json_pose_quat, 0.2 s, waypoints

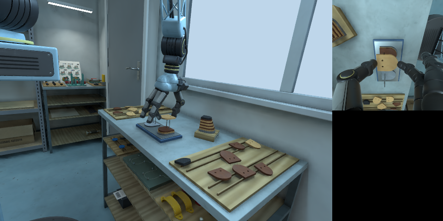R 562 -55 104, 0 6 -100, -100 4 0, 54, tips 0 -40 176, 30 97 176, 0 37 178, -30 97 176. Base. Camera 134 -631 307, 57 78 -25, 81 -58 7
{"arm": {"position": [0.562, -0.055, 0.104], "rotation": [0.019, -0.693, 0.720, 0.021], "gripper": 0.054, "thumb": [0.000, -0.040, 0.176], "index": [0.030, 0.097, 0.176], "middle": [0.000, 0.037, 0.178], "ring": [-0.030, 0.097, 0.176]}, "base": [0.000, 0.000, 0.000]}

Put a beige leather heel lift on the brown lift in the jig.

{"arm": {"position": [0.561, -0.054, 0.101], "gripper": 0.039, "thumb": [0.000, -0.033, 0.175], "middle": [0.000, 0.026, 0.176]}}
